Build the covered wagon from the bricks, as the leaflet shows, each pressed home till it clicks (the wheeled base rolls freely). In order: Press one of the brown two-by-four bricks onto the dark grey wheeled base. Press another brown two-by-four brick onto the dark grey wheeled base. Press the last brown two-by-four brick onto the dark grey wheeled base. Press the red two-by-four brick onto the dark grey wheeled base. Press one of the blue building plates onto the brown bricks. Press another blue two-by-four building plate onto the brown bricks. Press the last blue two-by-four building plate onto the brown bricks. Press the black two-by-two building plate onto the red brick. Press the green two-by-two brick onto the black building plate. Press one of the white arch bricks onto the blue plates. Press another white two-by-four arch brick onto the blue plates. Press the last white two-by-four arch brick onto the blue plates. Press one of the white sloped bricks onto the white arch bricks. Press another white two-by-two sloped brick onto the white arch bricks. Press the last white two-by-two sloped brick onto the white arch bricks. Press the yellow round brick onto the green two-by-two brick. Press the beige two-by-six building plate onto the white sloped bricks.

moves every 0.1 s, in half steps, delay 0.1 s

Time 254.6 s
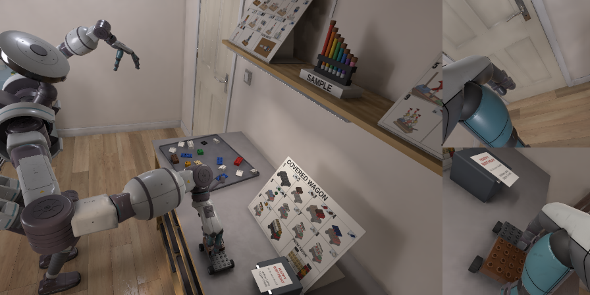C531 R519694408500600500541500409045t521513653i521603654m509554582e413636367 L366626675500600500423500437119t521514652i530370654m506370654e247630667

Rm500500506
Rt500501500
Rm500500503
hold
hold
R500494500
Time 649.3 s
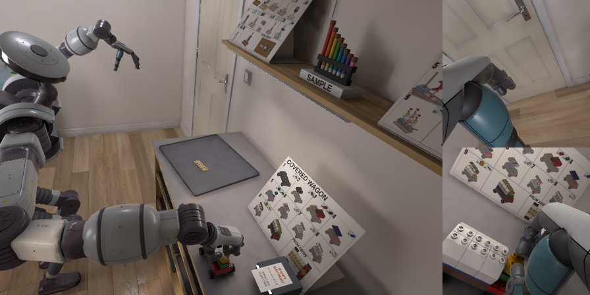C531 R531683386507600501593493536006t524540633i527577636m509555581e393637354 L366626675500600500423500437119t521514652i530370654m506370654e247630667

R500504500
R500504500
R500504500
R500504500
R500506500
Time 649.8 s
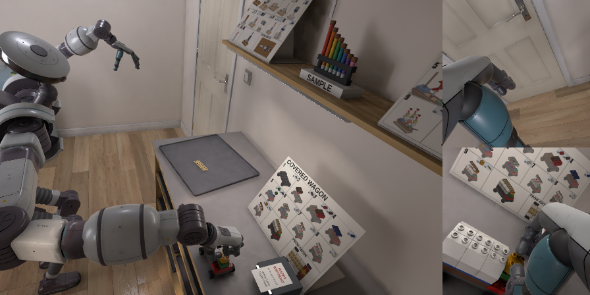C531 R531684387507600501593493536006t524540633i527577636m509555581e393637354 L366626675500600500423500437119t521514652i530370654m506370654e247630667

R500500500t501504499i500496498
Rm500500499
hold
Rm500500498
hold
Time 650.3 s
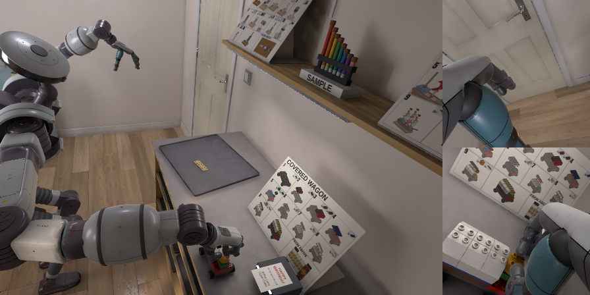C531 R531684387507600501593493536006t524540633i526577635m509555580e393637354 L366626675500600500423500437119t521514652i530370654m506370654e247630667

hold
Ri501495498
R502504499t501505498
R502510499t501506497i501494497
R500514500t501507497i501493497
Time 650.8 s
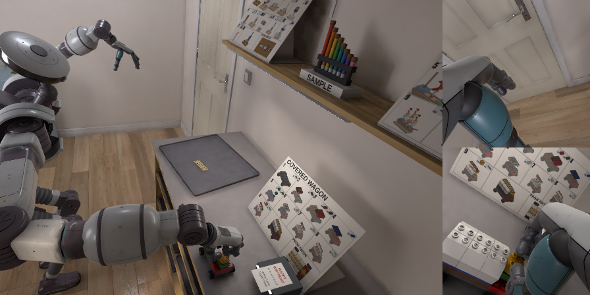C531 R531684386507600501593493536006t524540633i526577635m509555579e393637354 L366626675500600500423500437119t521514652i530370654m506370654e247630667

R500518500
R501520497
R501522497
R502520499
R500522500
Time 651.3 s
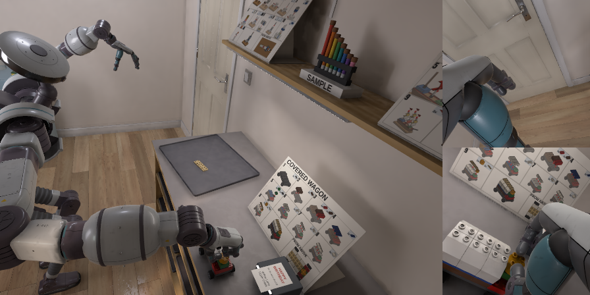C531 R531685387507600501593493536007t524540632i526577635m509555579e393637354 L366626675500600500423500437119t521514652i530370654m506370654e247630667

R501524497
R501526497
R501526497498500501500
R501528497
hold
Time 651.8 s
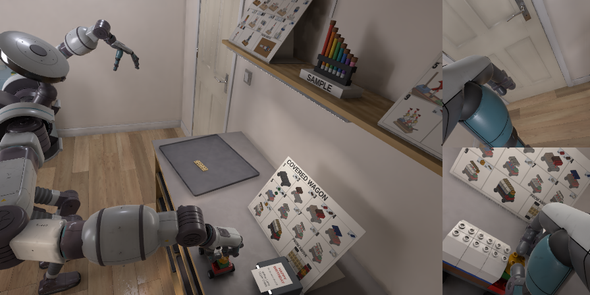C531 R531685387508600501593492536007t524540632i526577635m509555579e393637354 L366627675500600500423500437119t521514652i530370654m506370654e247630667

hold
hold
hold
hold
hold
R504512499
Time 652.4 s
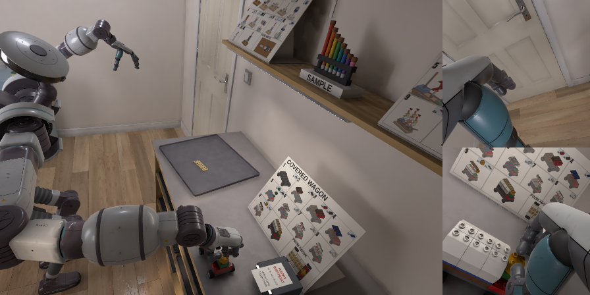C531 R531685387508600501593492536007t524540632i526577635m509555579e393637354 L366627675500600500423500437119t521514652i530370654m506370654e247630667

R503514497
R501512497
R499508498
R500504500
R500502500
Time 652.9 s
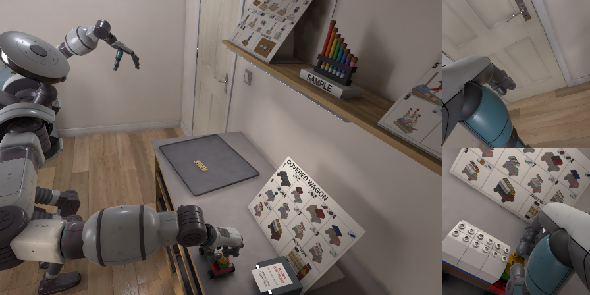C531 R531685387508600501593493536007t524539633i526577635m509555579e393637354 L366626675500600500423500437119t521514652i530370654m506370654e247630667

hold
R499502498
Ri501494497
Rt501506498
Rt501504498i501496498
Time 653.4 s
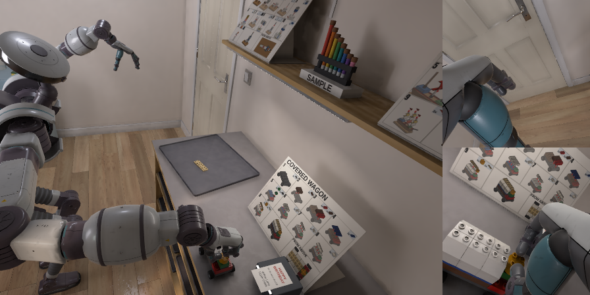C531 R531685387507600501593493536006t524540633i526577635m509555579e393637354 L366626675500600500423500437119t521514652i530370654m506370654e247630667

Rt500501499i500498499
Rt500499500i500500501
R500502500i500501500
Rt500499500
Rt500498500i500502500
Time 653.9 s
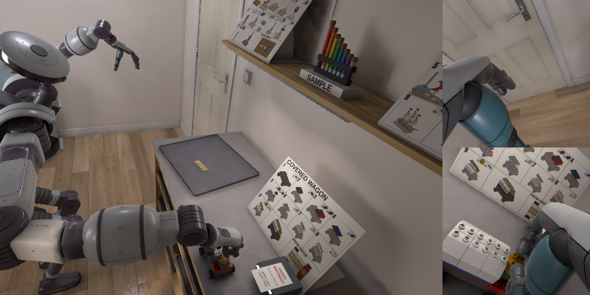C531 R531685386507600500593493536007t524539633i526577635m509555579e393637354 L366626675500600500423500437119t521514652i530370654m506370654e247630667

Rt500496500i499503500
Ri499504500
Rt500497501
Rt500498501
Ri500499500
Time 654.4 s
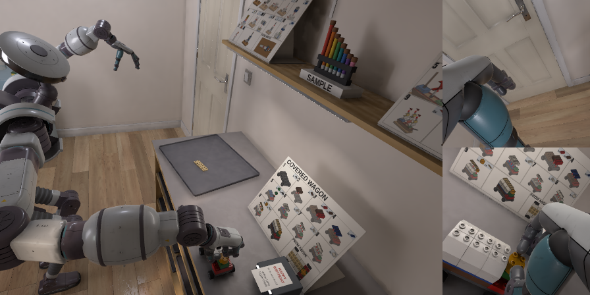C531 R531685386507600500593493536012t524536632i526581635m509555579e393637354 L366626675500600500423500437119t521514652i530370654m506370654e247630667

hold
Rt501500500i500499500m500499504
Rt500501500m500499506
hold
hold
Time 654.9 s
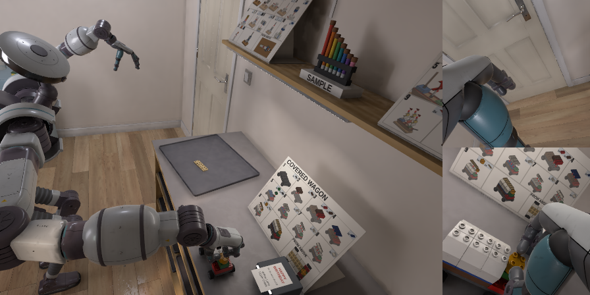C531 R531685386507600500593493536012t524535633i526581635m509554584e393637354 L366626675500600500423500437119t521514652i530370654m506370654e247630667

R500496500
R500488500
R500476500m500500503
R501466502m500500505
R499458513m500500506
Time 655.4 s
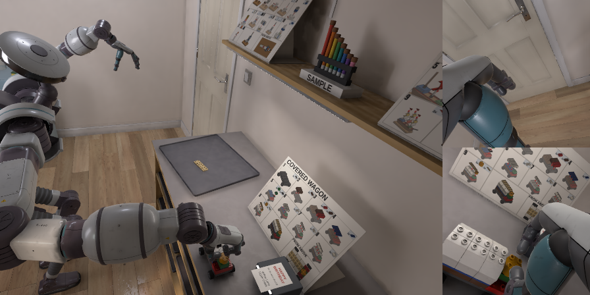C531 R531682386507600500593493536012t524536633i526580635m509554586e393637354 L366626675500600500423500437119t521514652i530370654m506370654e247630667

R496456529
R492468554500498500500m500500503
R492486576500496500500
R491498591501496502500
R492504599501496502500t500501500i500499500
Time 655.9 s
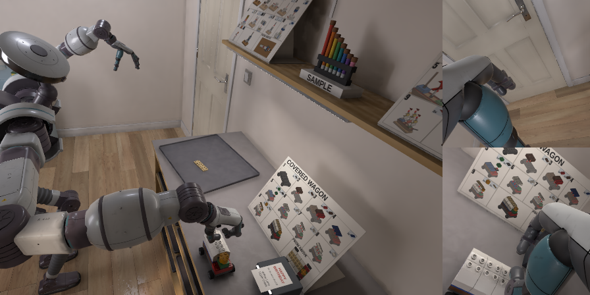C531 R529674402507600501592493538011t524536633i526580635m509554592e395636355 L366626675500600500423500437119t521514652i530370654m506370654e247630667

R490504602500496500500
R488504600500494500500
R489504602
R489506602501494502500t500502499i500497499m500500499
R489506602501494502500t501505498i501495498m500499496
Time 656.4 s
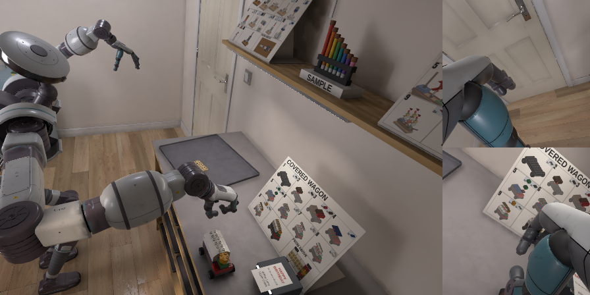C531 R526675427507600501591493541010t524537633i526580635m509554592e400635358 L366626675500600500423500437119t521514652i530370654m506370654e247630667

R489506602503494501500t500499500i500500501m500500501
R487508603502494499500t500499501i500502501
R482510602500494500500
R482508602500492500500
R482506602501492502500e543496529
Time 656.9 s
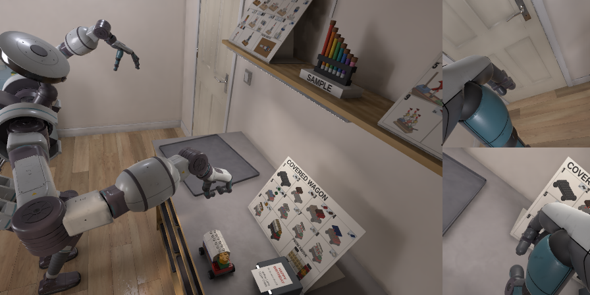C531 R523677454506600501589494546009t524538633i526579635m509554593e410636365 L366626675500600500423500437119t521514652i530370654m506370654e247630667

R482508601501494502500e544492533
R481506599502494499500e540494534
R478512597500494500500e540500534
R478516596501494502500e542500538
R478520597501494502500
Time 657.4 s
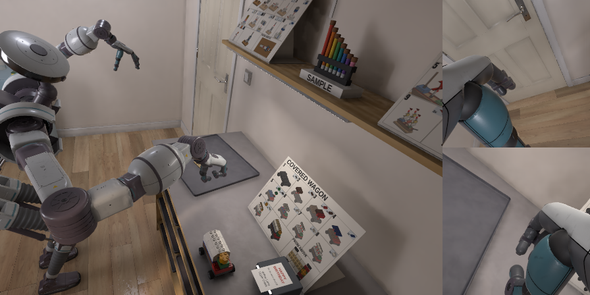C531 R517680481505600502586494551009t524538633i526579635m509554593e422635374 L366627675500600500423500437119t521514652i530370654m506370654e247629667

R477520600500494500500
R475520599500494500500
R474516597502494499500e545500552
R474516597502494499500e543498552 Le500502500
R472518598500494500500e542502557
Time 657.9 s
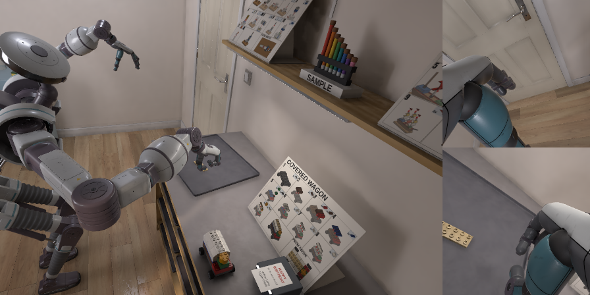C531 R511685507505600502583495556009t524538633i526579635m509554593e434636387 L366627675500600500423500437119t521514652i530370654m506370654e247630667

R472520598501494502500e541504559
R471524596e541508564 Le503504501
R475526588500496500500e537510559
R479530576e530512553
R485538552502498499500e520514537
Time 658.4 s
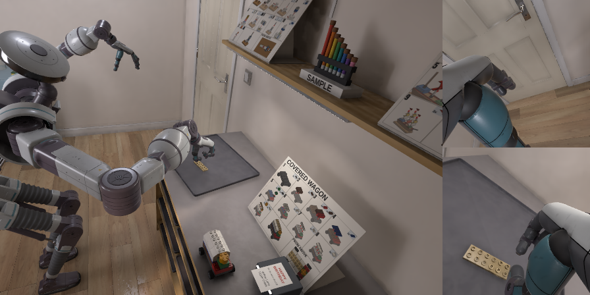C531 R504691533504600502580496559009t524538633i526579635m509554593e445638403 L366627675500600500423500437119t521514652i530370654m506370654e247630667

R490546531502498499500e512516521
R497546514 Le497498499
R500536504
R500524500
R497518499
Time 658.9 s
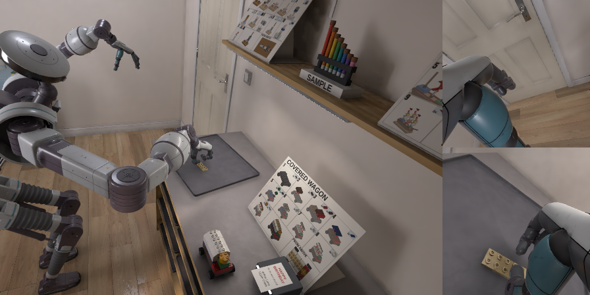C531 R502701539504600503580495560009t524538633i526579635m509554593e449640410 L366626675500600500423500437119t521514652i530370654m506370654e247629667

hold
R501500502
hold
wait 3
R500504500
R500506500
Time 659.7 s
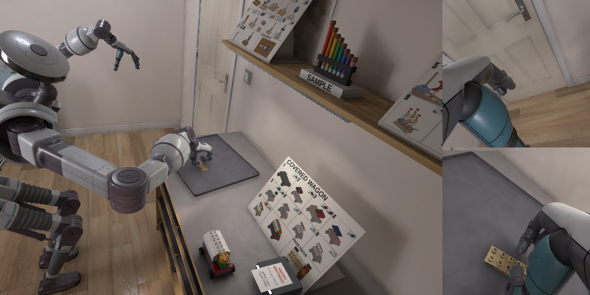C531 R502703539504600503580495560009t524538633i526579635m509554593e449641410 L366626675500600500423500437119t521514652i530370654m506370654e247630667

R499508498
R499506498
R499506498
hold
R500504500
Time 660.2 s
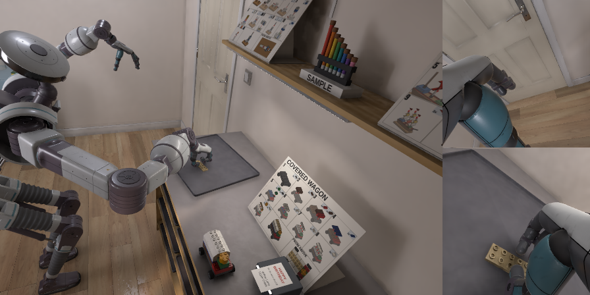C531 R502704539504600503580495560009t524538633i526579635m509554593e448642410 L366626675500600500423500437119t521514652i530370654m506370654e247630667

R500504500
R499504498
R499504498
R500504500
R500504500
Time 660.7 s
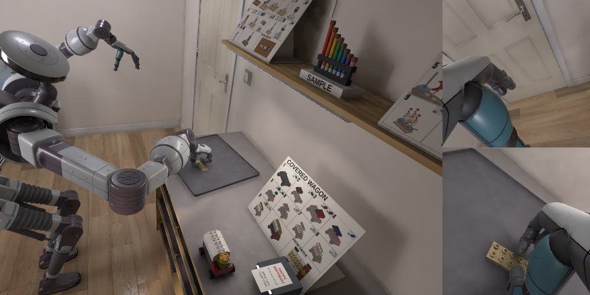C531 R502705538504600503580495560009t524538633i526579635m509554593e448643409 L366626675500600500423500437119t521514652i530370654m506370654e247630667

R502504499
R502504499
R500504500
R498504501
hold
R500500500
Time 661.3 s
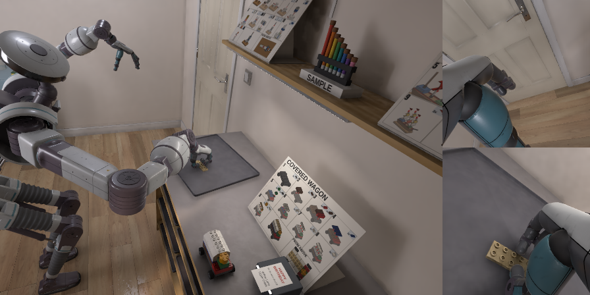C531 R502706538504600503580495560008t524538633i526579635m509554593e448643409 L366626675500600500423500437119t521514652i530370654m506370654e247630667

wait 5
Rt500503500i500498500
Rt500505500i500495500
Rt500505500
Rt500502499i500498499m500500499
Rt501505497i501495497m500500496
Rt502508495i502492495
Rm500500496
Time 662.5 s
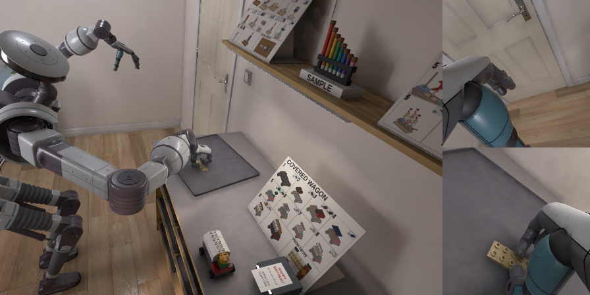C531 R502706538504600503580495560007t524539634i526578636m509554592e448643409 L366626675500600500423500437119t521514652i530370654m506370654e247630667

R500502500t501509496m500500496
Rt500506498i500495498m500500496
Rt500504499i500497499m500500496
Rt500503499m500500496
Rt501504499m500500496
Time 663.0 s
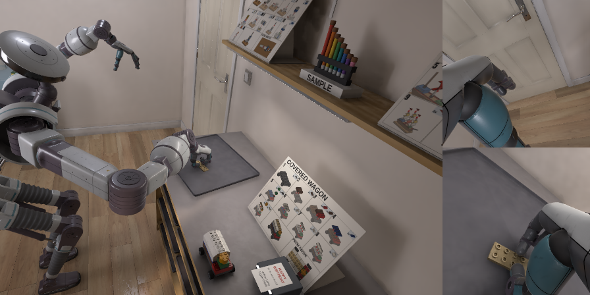C531 R502706538504600503580495560005t524540633i526577635m509554585e448643409 L366626675500600500423500437119t521514652i530370654m506370654e247630667

Rt500503499m500500496
Rt501504499i501496499m500501497
Rt501505498i501495498
R500500500t501506498i501494498m500501499
R500498500t501507497i501493497
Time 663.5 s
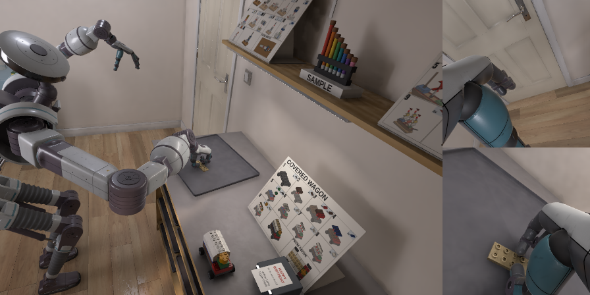C531 R502706538504600503580495560006t524540633i527577635m509555579e448643409 L366626675500600500423500437119t521514652i530370654m506370654e247630667

R500496500t501506498i501495498
R501492502t500503499i500497499
R501490502
R501490502
R500492500t501504498i501496498
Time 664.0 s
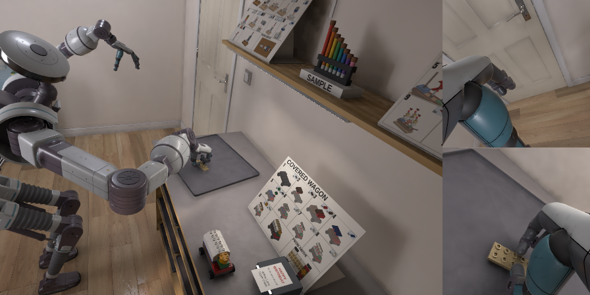C531 R502704539504600503580495560006t524540633i526577635m509556579e448643409 L366626675500600500423500437119t521514652i530370654m506370654e247630667

Rm500500501
hold
hold
R500494500
R500486500
R499474498
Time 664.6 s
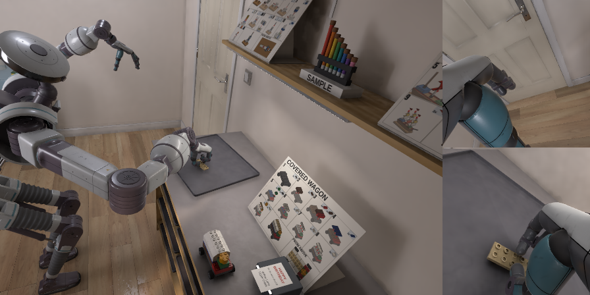C531 R502703539504600503580495560006t524540633i527577635m509556580e448642409 L366626675500600500423500437119t521514652i530370654m506370654e247630667

R499466498
R502454495
R505446490e497476491
R509444471e491474480
R512444453500502500500e481478466
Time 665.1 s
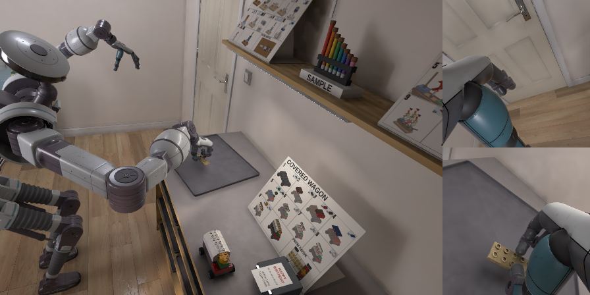C531 R502693537504600503580495560006t524540633i527577635m509556580e448639408 L366627675500600500423500437119t521514652i530370654m506370654e247630667

R518452432500504500500e471484449
R522466415500506500500e467488444
R525480406t500504499e459496436
R528480402500506500500e458498439
R527476399500506500500e454494440 Le500498500
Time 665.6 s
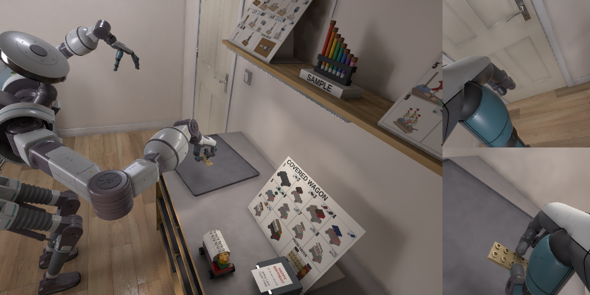C531 R507682518505600503582494558006t524540633i527577635m509556580e440635395 L366627675500600500423500437119t521514652i530370654m506370654e247630667

R523480396499506503500e453498441
R524476397500506500500
R521486396498508501500
R522486398498508501500
R523486400500506500500
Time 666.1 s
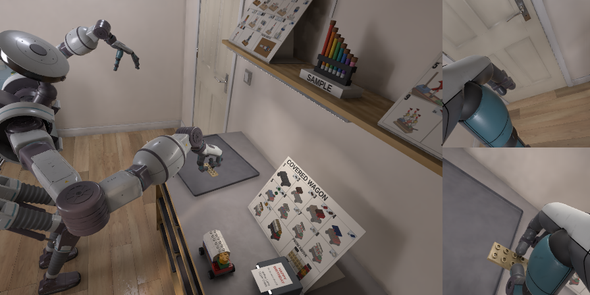C531 R514677491505600503585494553006t524540634i527577635m509556580e427634379 L366626674500600500423500437119t521514652i530370654m506370654e247630667

R520486399500506500500
R517484396499508498500
R515484396499508498500
R516488398500508500500
R517490400498508501500
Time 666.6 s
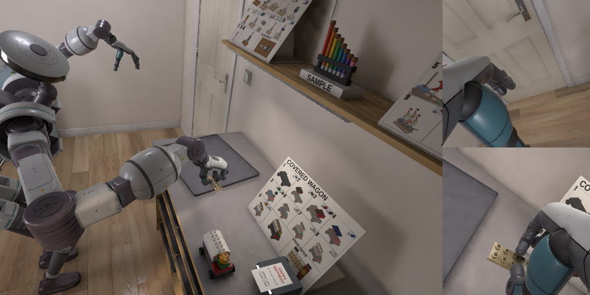C531 R519673463506600502588494547006t524540634i527577635m509556580e414635367 L366626675500600500423500437119t521514652i530370654m506370654e247630667

R515492401498506501500m500500499
R511494398500506500500
R508496395500506500500
R508496395499506498500t501505498i501495498e457504475
R509494397499506498500t501506497i501494497e462508478 Le504504500
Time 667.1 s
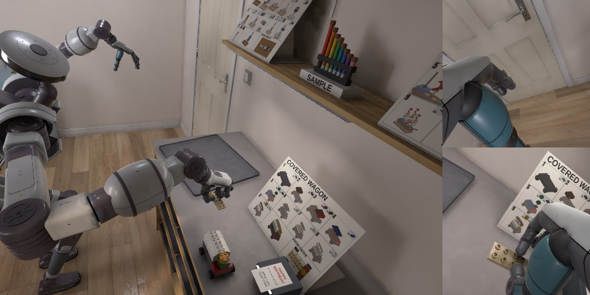C531 R522671436506600502591494542006t524540634i527577635m509556579e403635360 L366627675500600500423500437119t521514652i530370654m506370654e247630667

R508494399500506500500t501507497i501493497e465508481 Le503500501
R506496402t501508497e468504482
R505504411498504501500t501509496i501492496
R506512423
R504526447
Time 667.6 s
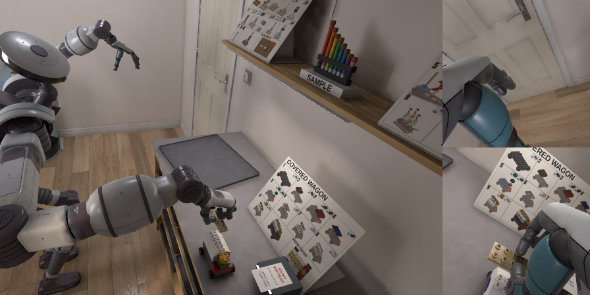C531 R524670409506600502592493537006t524540634i526577635m509556579e394636355 L366626675500600500423500437119t521514652i530370654m506370654e247630667

R502538470499502498500
R501538485
R499532496t501506497i501494497m500500499
R498522501t501504498i501496498
R501514502m500500501
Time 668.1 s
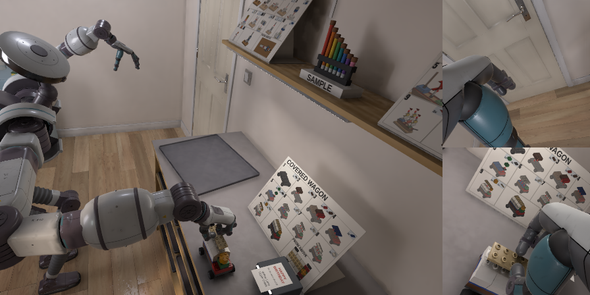C531 R525678401507600501593493536006t524540633i526577635m509556579e390636353 L366626675500600500423500437119t521514652i530370654m506370654e247630667

Rm500500501
hold
hold
R498502501
hold
R500504500499502503500
